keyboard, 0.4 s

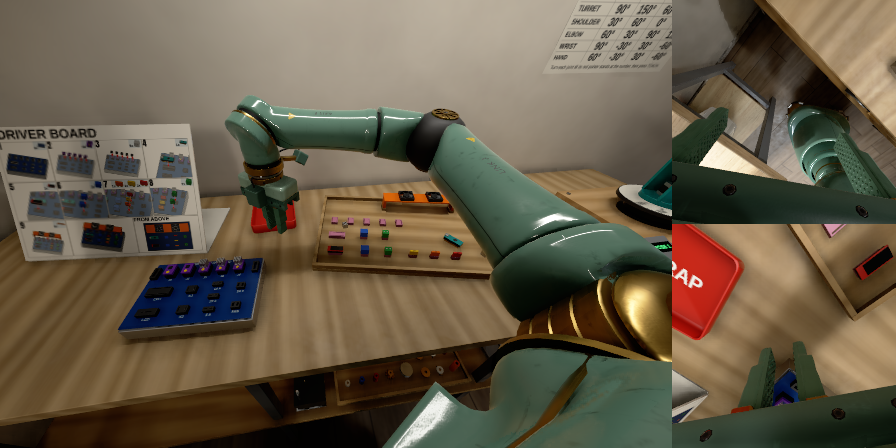R -132 322 381, -1 100 0, 87 1 -50, 20. L -491 179 -37, 0 100 0, 79 0 61, 110. Base. Head -38 40. Camera 415, 0 64 77, 100 0 0

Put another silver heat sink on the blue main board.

R> d90 f4 w53 e23
